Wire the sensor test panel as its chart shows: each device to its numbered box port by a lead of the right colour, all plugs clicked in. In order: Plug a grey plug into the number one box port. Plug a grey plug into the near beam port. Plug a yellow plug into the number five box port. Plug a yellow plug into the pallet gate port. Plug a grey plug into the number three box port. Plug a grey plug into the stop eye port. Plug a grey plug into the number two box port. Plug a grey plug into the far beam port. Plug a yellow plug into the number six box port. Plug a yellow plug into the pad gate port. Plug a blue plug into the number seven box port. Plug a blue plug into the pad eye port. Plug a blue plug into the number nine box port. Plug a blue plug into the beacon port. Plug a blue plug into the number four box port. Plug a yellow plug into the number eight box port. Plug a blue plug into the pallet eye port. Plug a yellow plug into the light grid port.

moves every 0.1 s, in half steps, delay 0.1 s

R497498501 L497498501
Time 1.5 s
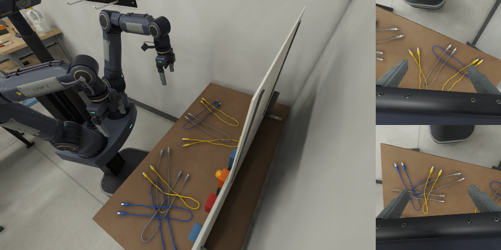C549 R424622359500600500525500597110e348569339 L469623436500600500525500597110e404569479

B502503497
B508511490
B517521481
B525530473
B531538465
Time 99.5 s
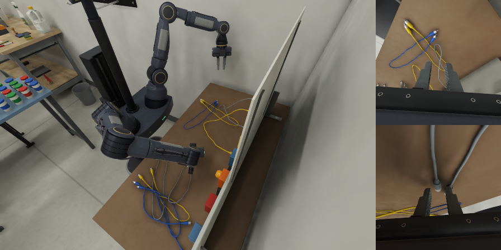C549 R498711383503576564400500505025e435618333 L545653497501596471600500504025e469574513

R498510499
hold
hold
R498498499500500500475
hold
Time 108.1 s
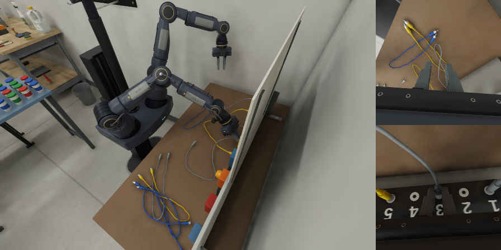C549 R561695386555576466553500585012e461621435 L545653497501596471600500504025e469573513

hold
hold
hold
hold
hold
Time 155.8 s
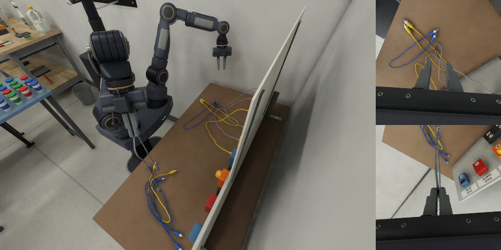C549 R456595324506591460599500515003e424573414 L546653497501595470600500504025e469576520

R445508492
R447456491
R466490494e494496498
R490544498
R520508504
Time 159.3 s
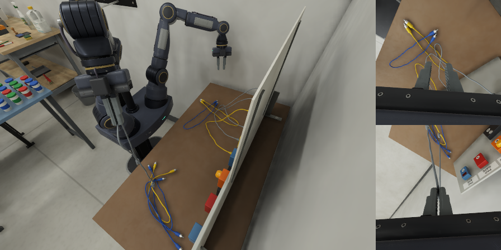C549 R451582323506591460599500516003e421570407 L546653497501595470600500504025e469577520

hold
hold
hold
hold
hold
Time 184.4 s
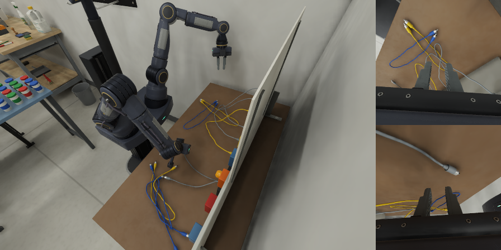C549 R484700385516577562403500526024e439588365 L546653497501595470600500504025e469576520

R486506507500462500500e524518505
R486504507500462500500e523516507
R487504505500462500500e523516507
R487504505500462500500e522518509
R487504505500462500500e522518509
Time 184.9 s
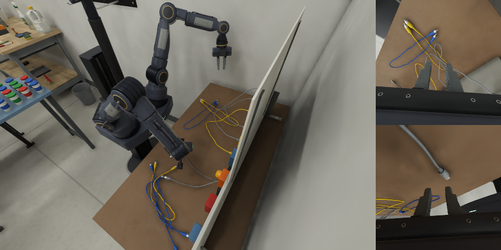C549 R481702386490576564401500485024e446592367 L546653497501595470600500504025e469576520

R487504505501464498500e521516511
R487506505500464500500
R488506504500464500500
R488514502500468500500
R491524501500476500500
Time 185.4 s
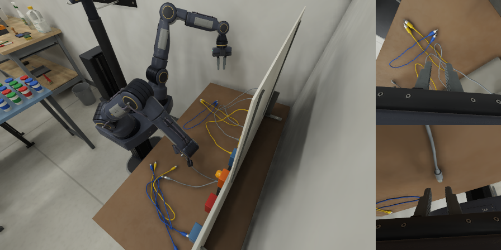C549 R478705387470576557411500454024e451597370 L546653497501595470600500504025e469576520

R493532501500486500500
R496532500
R498522499
R498510499
hold
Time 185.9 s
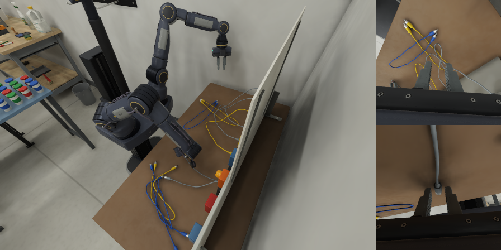C549 R478711388468576556413500451024e455602369 L546653497501595470600500504025e469576520

R498500499
R498500499500500500475
hold
hold
hold
hold
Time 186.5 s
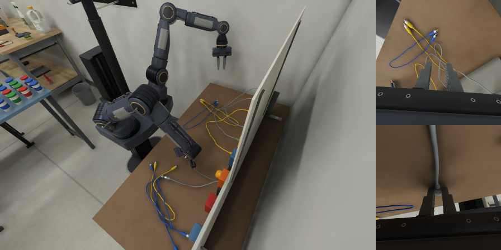C549 R478711388468576556413500451012e455602369 L546653497501595470600500504025e469576520

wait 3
R498480499
R502460501500504500500e485474511
R513448505500514500500e478466511
R523446512500524500500e476468505
R531460513501532498500e480476502
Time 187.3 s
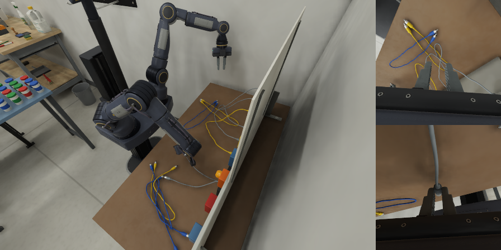C549 R480703388472577558410500457012e450595371 L546653497501595470600500504025e469576520

R536474513501536498500e487484501
R538480513502538501500e488488502
R538482513500538500500
R538482513500538500500
R536482513501536498500
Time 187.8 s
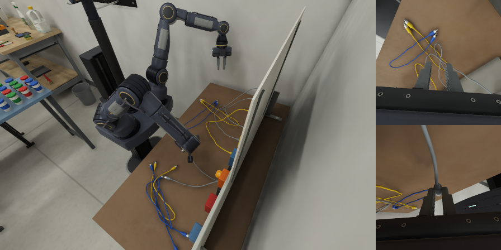C549 R491696392494577564400500491012e447591372 L546653497501595470600500504025e469577520

R536482513501538498500
R537482511500538500500
R537482511500536500500
R537482511500536500500e492484518
R537480511500538500500e491484522
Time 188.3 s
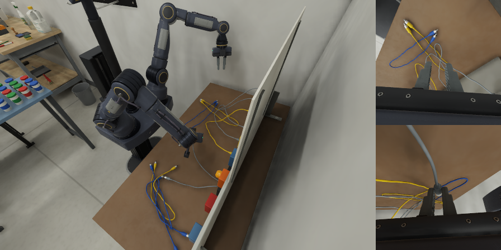C549 R502692396516576563403500526012e443587375 L546653497501595470600500504025e469576520

R537480509499538497500e490484520
R537482509499536497500
R537482509500536500500
R536482508500538500500
R536480508500538500500
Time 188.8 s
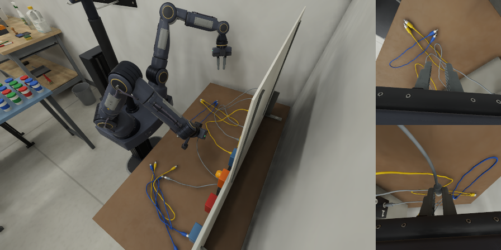C549 R514687399539577551421500561012e441582380 L546653497501595470600500504025e469576520

R536480508501538498500
R536482508501538498500
R534482507500536500500
R534480507498536499500e499492545
R534480506498538499500e499494549
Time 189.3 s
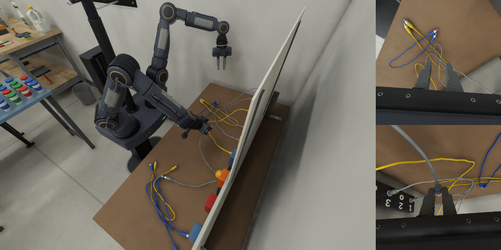C549 R523682401553576536444500583012e439579389 L546653497501595470600500504025e469576520

R534482507500536500500e501498550
R534480506501538498500e503500562
R533482505498538499500e504504573
R532482507500536500500e503510586
R532482507500538500500e504520601
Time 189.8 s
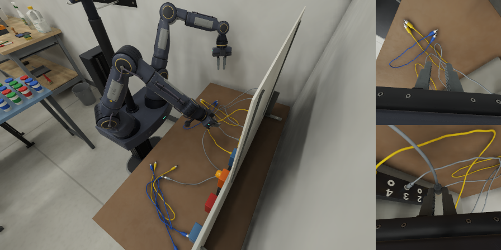C549 R533678403562577515477500597012e440580407 L546653497501595470600500504025e469576520

R532482507500538500500e503532612
R532480507499538497500e504544616
R532480507499538497500
R530480506500538500500
R530482506500538500500
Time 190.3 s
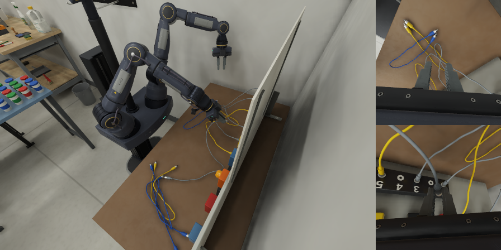C549 R542673404564576492512500599012e441593438 L546653497501595470600500504025e469576520

R530482506501538498500
R530482506501538498500
R528486505500536500500
R528510501500530500500
R528536496501522498500
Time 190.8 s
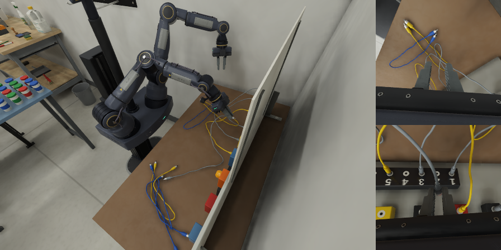C549 R551669406557577471545501589012e446614451 L546653497501595470600500504025e469576520

R521552491501512498500
R515560489e525546497
R513560490
R514560488
R515558489
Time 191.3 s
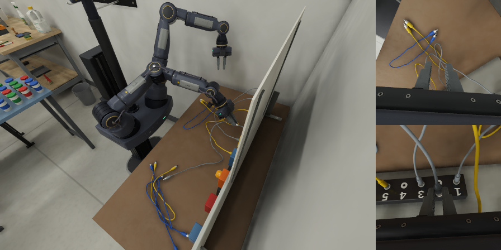C549 R558687404555576466552501585012e453626450 L546653497501595470600500504025e469576520

R518552488
R521532485
R522512483
R514502488
hold
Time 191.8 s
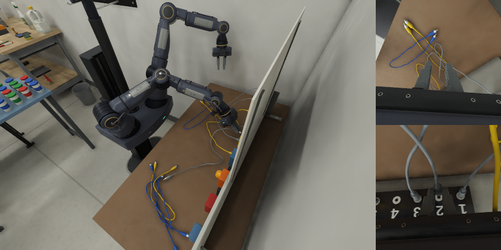C549 R563695400555577466552500585012e459632445 L546653497501595470600500504025e469576520

hold
hold
hold
hold
hold
R505496493500502500500
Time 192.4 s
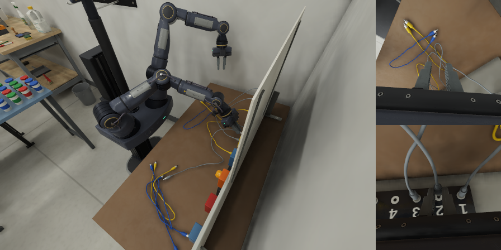C549 R563695400555576466552500586012e459632445 L546653497501595470600500504025e469576520

R509496489501504498500
R512498488
R511498489
R511498489
R514498488
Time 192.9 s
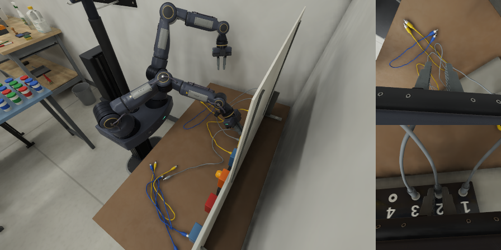C549 R567694398554577466553500585012e461633441 L545653497501595470600500504025e469576520

R516498487
R519498486
R517498485
hold
R506496492
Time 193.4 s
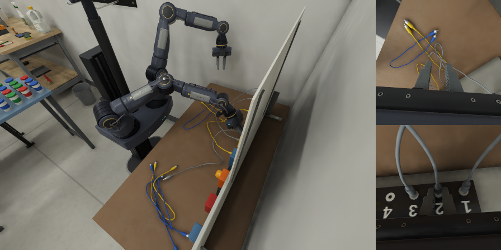C549 R568695397553578467553500585012e463634438 L545652497501595470600500504025e469576520

R500496496e495508511
R496496498
R493496501
hold
hold
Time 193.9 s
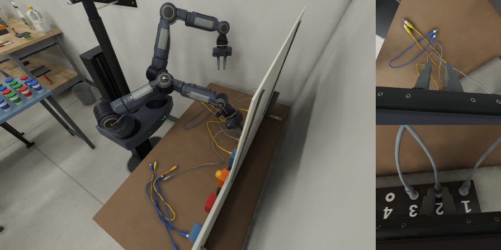C549 R568695397555576466553500585012e462635440 L546653497501595470600500503025e469576520

hold
R494496500500502500513
hold
hold
hold
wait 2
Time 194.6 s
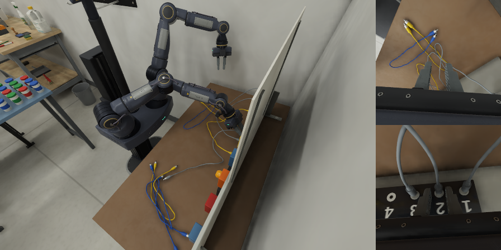C549 R568694397555576465554500584025e462635441 L545653497501595470600500504025e469576520

R492492503
R481482509
R466462519
R454440527
R448420531
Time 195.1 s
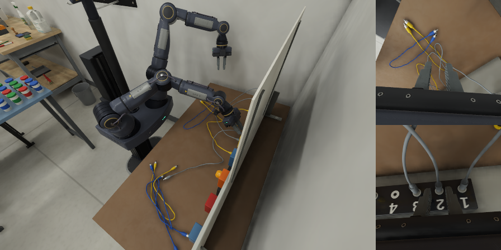C549 R563689400555576465554499584025e456628446 L546653497501595470600500504025e469576520

R447412528e450450538
R443418518500506500500
R435436499499518502500
R435464480499528502500
R439492464500534500500
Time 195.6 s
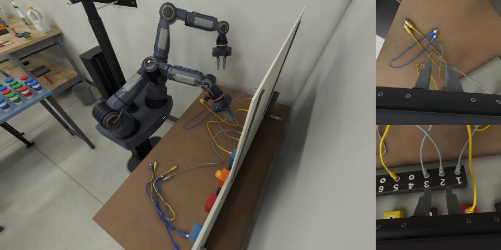C549 R546668403550576459563500578025e443618456 L545653497501595470600500504025e469576520

R445512455500536500500
R444518453499538502500
R443518455500538500500e500536515
R443516455500538500500e501522509
R442516457500538500500e502506501
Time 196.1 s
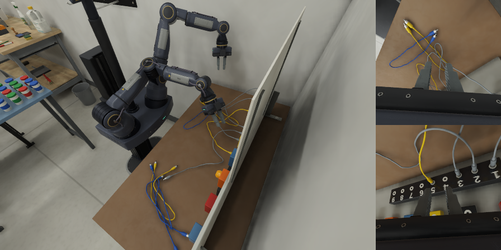C549 R531673391533576445586500551025e442624460 L546653497501595470600500504025e469576520

R442518457500538500500e503498497
R444518457500536500500e506500496
R442516457500536500500e509504495
R442518457502536501500e510500491
R440518456502538501500e514500488
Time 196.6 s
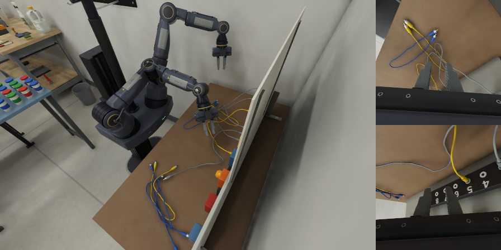C549 R516678380512577437598499519025e443624459 L546653497501595470600500504025e469576520

R441516458500538500500
R443516461500536500500
R443516459500536500500e518498482
R443518459500538500500e520494478
R443518459500538500500e522502479
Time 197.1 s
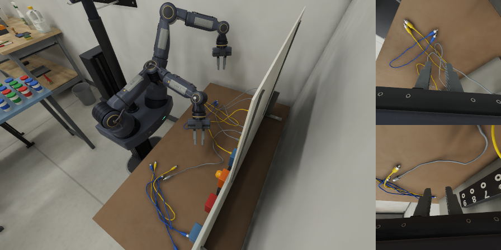C549 R501683369490577437599499483025e448624455 L546653497501595470600500504025e469576520

R441518460500536500500e523514481
R443516461500536500500e523514481
R444516464502536501500e528514475
R444516462502536501500
R444518462500536500500
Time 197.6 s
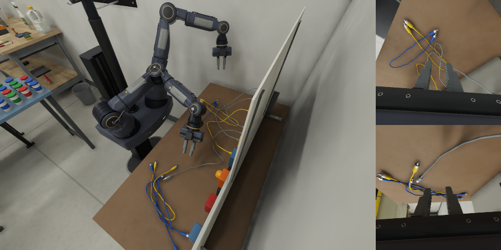C549 R485688358468577445587500450025e454627449 L546653497501595470600500504025e469576520

R444518464500536500500
R444516464500536500500
R444516464500538500500
R445516464500536500500
R447518465501536498500e529516456
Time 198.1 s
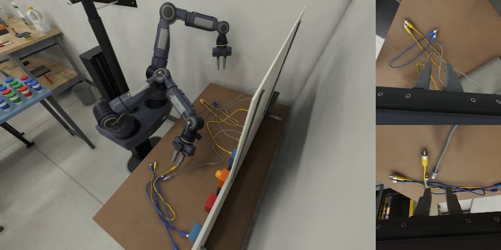C549 R470693348451577459564500423025e462630438 L546653497501595470600500504025e469576520

R451520467501534498500
R459522474500526500500
R473526482500516500500
R486522492500508500500
hold
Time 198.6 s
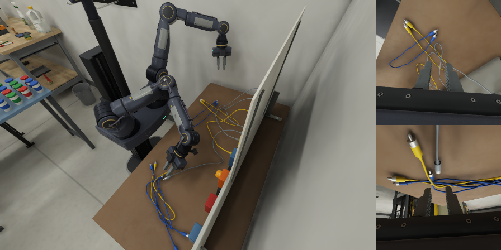C549 R462699342444578471546500411025e467634430 L546653497501595470600500504025e469576520

hold
hold
R499518497
R499536497499500502500
R499542497
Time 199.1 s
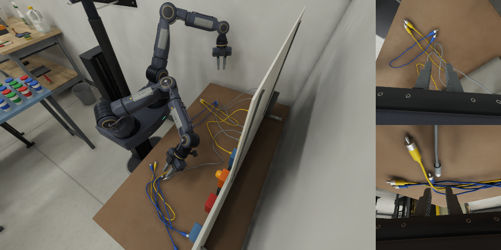C549 R462704342443577471546500411025e468636429 L546653497501595470600500504025e469576520

R501540498
R500534500
R498522499
R498512499
R498506499
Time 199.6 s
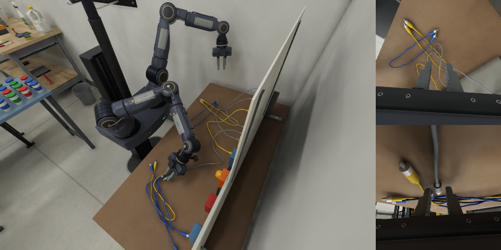C549 R462711342443577470546500411025e469640428 L546653497501595470600500504025e469576520

hold
hold
R498500499500502500475
hold
hold
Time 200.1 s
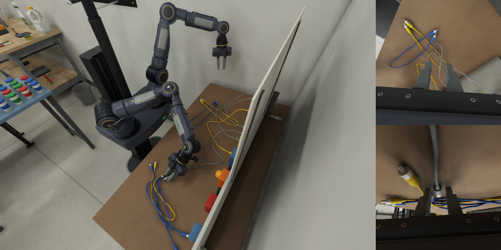C549 R462712342443577471546500411025e469641428 L546653497501595470600500504025e469576520

hold
hold
hold
hold
hold
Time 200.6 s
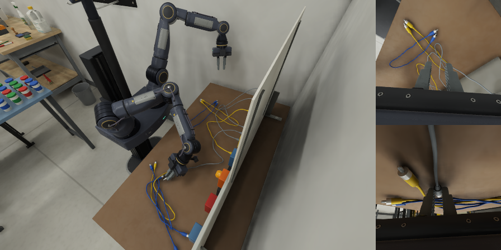C549 R462712342443577471546500411013e469641428 L546653497501595470600500504025e469576520

hold
Re499486497
Re501456483
Re500430468
Re497424460
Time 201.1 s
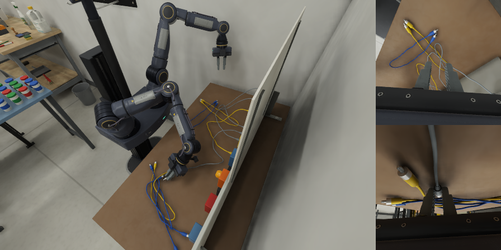C549 R462712342443577471546500411013e469632424 L546653497501595470600500504025e469576520

Re495432459
Re493436454
Re491438449
Re490444446
R497498501e488450445
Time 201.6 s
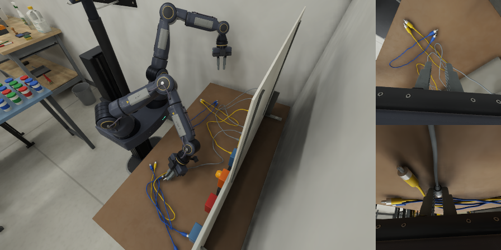C549 R462712342443577471546500411013e467615410 L546653497501595470600500504025e469576520

R497484501e485454459
R498462499e482460482
R501438507500496500500e473454508
R505418519500490500500
R513412536500482500500
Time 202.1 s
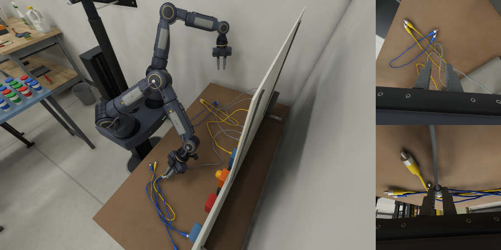C549 R463702343444577469548500412013e460601408 L546653497501595470600500504025e469576520

R522418552499476502500
R528422563499470502500
R528426568500468500500
R528428568500468500500
R530426569500468500500
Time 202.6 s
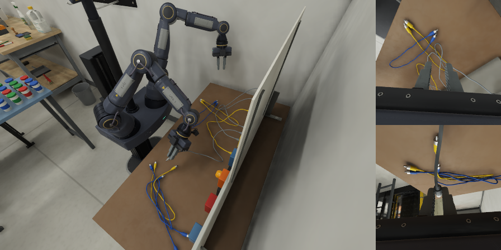C549 R470680359454577456569500428013e444588424 L546653497501595470600500504025e469576520

R532424569500468500500
R532426569500468500500
R530426569499468502500
R532426569499468502500
R531426571500468500500
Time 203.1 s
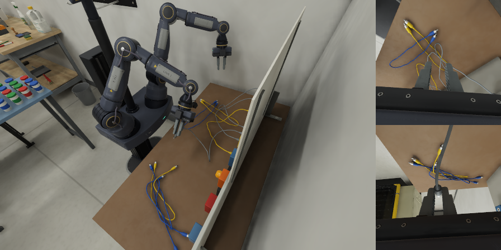C549 R480659379470576443588500453013e428580432 L546653497501595470600500504025e469576520

R530428569500468500500
R531426571500466500500
R532428569500468500500
R531426571500468500500
R531424571500466500500
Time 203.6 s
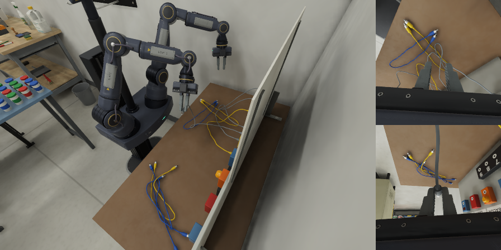C549 R490637401491577436599500486013e418577434 L546653497501595470600500504025e469576520

R531426571500466500500
R532426574500468500500
R533428572500468500500
R535434567500466500500
R543454553500464500500
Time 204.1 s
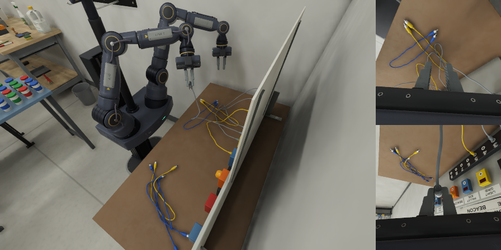C549 R499619419509577436599500514013e418578436 L546653497501595470600500504025e469576520

R550480531500462500500
R557516504501464498500
R563546478501464498500
R562566461500466500500
R558574455501470498500
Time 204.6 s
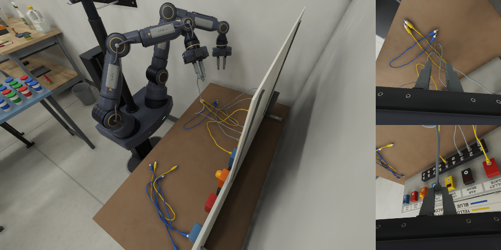C549 R517623420531577444587501550013e422578433 L546653497501595470600500504025e469576520

R557578452501470498500
R557580450501470498500
R557578452501472498500
R557578452501472498500
R556578454500470500500
